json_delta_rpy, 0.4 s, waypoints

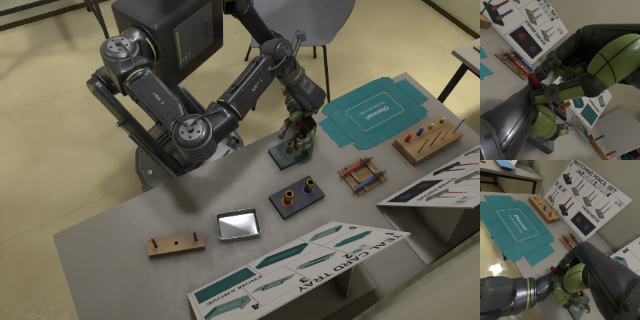R 478 48 854, -2 17 -98, 100 8 0, 0, tips 15 36 124, 16 57 126, 7 45 63, -10 43 56, -22 42 51. L 486 -54 819, 0 -100 0, -100 0 0, 40, tips 15 -19 125, 24 -74 125, 6 -74 125, -10 -40 66, -22 -39 59. Base. Camera 706 -637 1640, -30 45 -84, 81 59 3

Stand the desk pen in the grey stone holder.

{"right": {"position": {"x": -0.1, "y": -0.1, "z": 5.3}, "thumb": {"thumb_x": 1.0, "thumb_y": 8.8, "thumb_z": -2.2}, "index": {"index_x": 1.5, "index_y": -9.1, "index_z": -3.0}, "middle": {"middle_x": 0.0, "middle_y": 0.1, "middle_z": 0.0}, "ring": {"ring_x": -0.3, "ring_y": 0.3, "ring_z": -0.3}, "little": {"little_x": 0.6, "little_y": -0.5, "little_z": 0.3}}, "left": {"position": {"x": 0.0, "y": -0.1, "z": 0.0}, "thumb": {"thumb_x": -0.1, "thumb_y": 0.4, "thumb_z": 0.0}, "index": {"index_x": 0.1, "index_y": -0.1, "index_z": 0.1}, "middle": {"middle_x": -0.1, "middle_y": -0.1, "middle_z": 0.2}, "ring": {"ring_x": 0.0, "ring_y": 0.0, "ring_z": 0.2}, "little": {"little_x": 0.1, "little_y": 0.0, "little_z": 0.3}}}
